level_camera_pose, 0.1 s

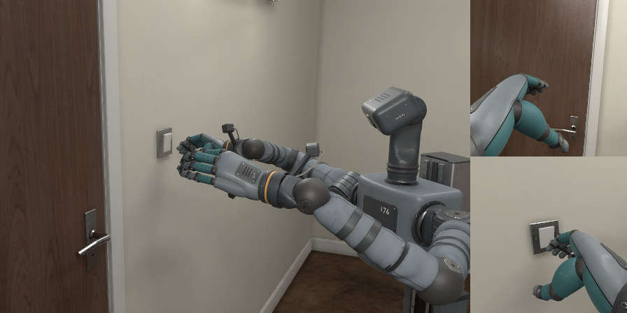R -145 301 1463, -85 53 2, -29 -49 82, 67, tips 15 5 124, 21 88 125, 4 88 125, -12 89 121, -27 90 109. L -44 235 960, -55 40 73, 73 66 19, 96, tips 15 12 123, 21 -106 124, 4 -106 125, -13 -107 122, -28 -104 102. Camera 1463, 0 20 98, 100 -1 0
R464575616415553502471451582067t500500500i500500500m500500500r500500500l500500500 L489559490445540573573566519096t500500500i500500500m500500500r500500500l500500500

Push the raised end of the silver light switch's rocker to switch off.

R464575618415553503473452583067i500500501 L489559490445540574573566519096
